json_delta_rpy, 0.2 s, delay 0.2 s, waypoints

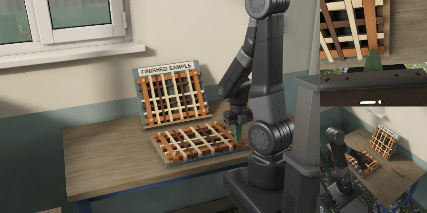R 284 -1 852, 0 0 -100, 0 -100 0, 0. Base. Camera -788 621 1481, 90 -25 -36, -29 -95 -6

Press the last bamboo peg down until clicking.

{"arm": {"position": {"x": 8.3, "y": 21.3, "z": 58.0}, "rotation": {"roll": 0.1, "pitch": 0.3, "yaw": -0.1}, "grip": 0.36}, "base": {"forward": -0.1, "left": 0.0, "turn_left": 0.0}}
